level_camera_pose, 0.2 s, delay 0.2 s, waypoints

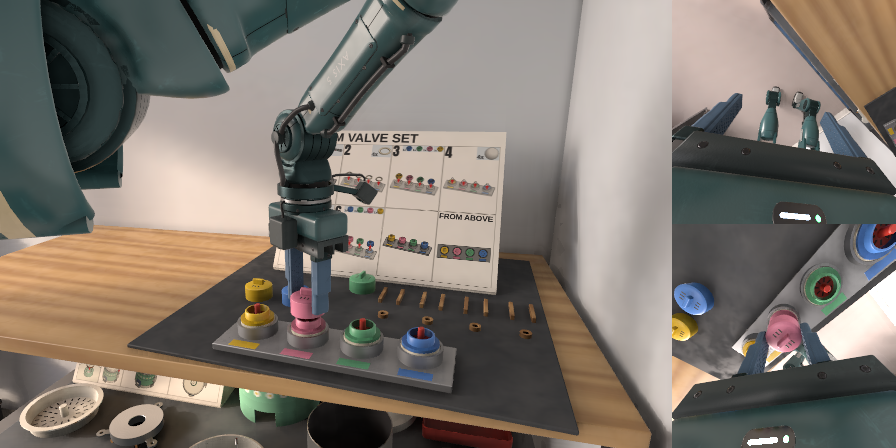R -39 243 530, -1 100 0, 62 1 -78, 45. L -595 85 495, 0 100 0, 96 0 28, 110. Base. Camera 1141, 0 26 97, 100 1 0
R490561383499600500562501422045 L351521374500600500596500528110 B500500500

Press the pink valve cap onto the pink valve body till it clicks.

R490565382499600500562501422033
